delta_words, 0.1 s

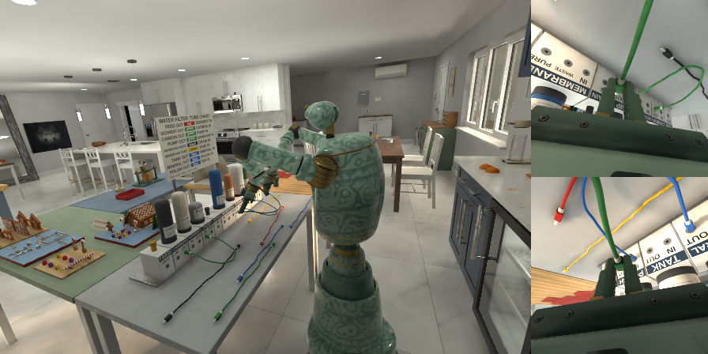R -39 504 1467, -29 86 42, -82 0 -57, 13. L -166 505 1193, -50 87 -4, 8 0 -100, 13. Base. Camera 654, -2 27 96, 100 8 0

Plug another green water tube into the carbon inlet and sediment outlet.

R left 35 down 1 near 42 ccw 9 close 13 L left 18 near 6 cw 8 close 13 B500500500
